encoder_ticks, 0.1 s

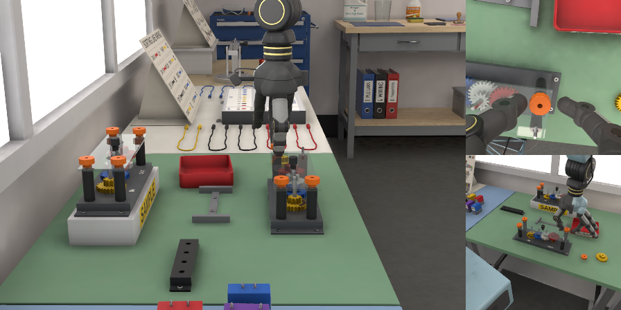R joints 1 36 -1 120 3 24 64, 614 -22 107, 0 1 -100, 36 -93 0, 37, tips 0 -32 176, 30 125 157, 0 28 178, -30 125 157. Torso joints 566. Base. Camera 284 1317 462, 29 -92 -27, -95 -30 -1
2063,2453,2033,3416,2077,2322,2781,37,0,-32,176,30,125,157,0,28,178,-30,125,157,566,0,0,2048

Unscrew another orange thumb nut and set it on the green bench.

2060,2452,2034,3418,2076,2322,2785,36,0,-30,176,30,124,157,0,28,178,-30,124,157,566,0,0,2048
